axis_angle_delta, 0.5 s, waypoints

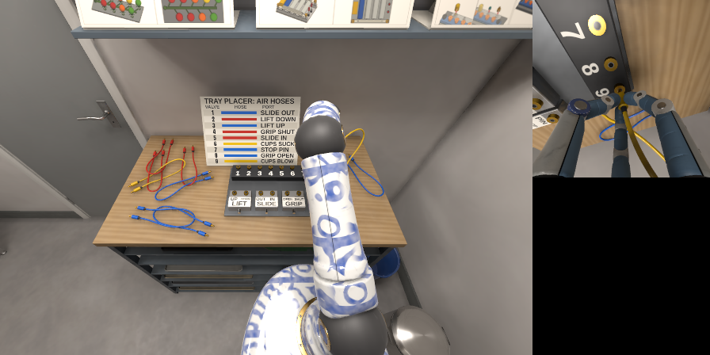R 648 -99 86, 11 -19 -97, 69 -70 22, 9, tips 0 -10 146, 11 6 147, -13 7 147. Base. Head 0 50. Camera 17 151 732, 64 0 -77, 0 -100 0

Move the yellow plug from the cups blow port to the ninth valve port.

position: 0.1 -0.1 -0.6; gripper: 0.0; thumb: 0.1 0.5 -0.2; index: -1.2 -0.5 -0.6; middle: 1.3 -0.5 -0.6
base: 0.0 0.0 0.0
